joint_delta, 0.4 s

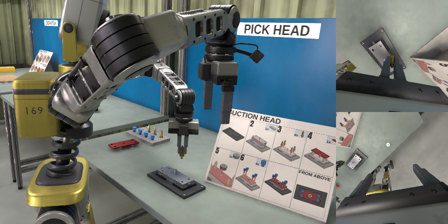R joints 146 56 -123 105 -58 99 -138, 380 -280 376, 0 0 -100, 0 -100 0, 110. L joints 95 30 -107 107 -90 75 -28, 402 92 117, 0 0 -100, 97 -24 0, 10. Torso joints 482. Base. Camera 133 -929 563, 19 94 -27, 98 -19 3

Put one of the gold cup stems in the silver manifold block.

R501498501500501500501500 L458360510385488491523490 B500500500
